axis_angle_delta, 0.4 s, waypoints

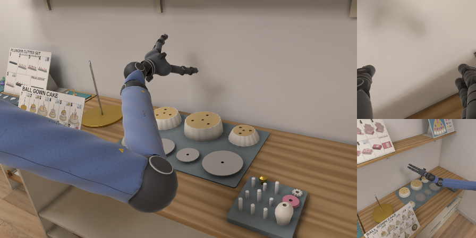R 983 -312 383, 100 -3 -8, 8 79 61, 152, tips 0 -92 177, 15 90 178, -15 90 178. Base. Camera -64 -999 788, 72 49 -49, 52 -85 -10

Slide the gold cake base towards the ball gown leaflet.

position: 1.7 15.6 0.1; rotation: -0.52 0.02 0.86 24.6; thumb: 0.0 0.0 0.0; index: 0.0 0.0 0.0; middle: 0.0 0.0 0.0
base: 0.0 0.0 0.0
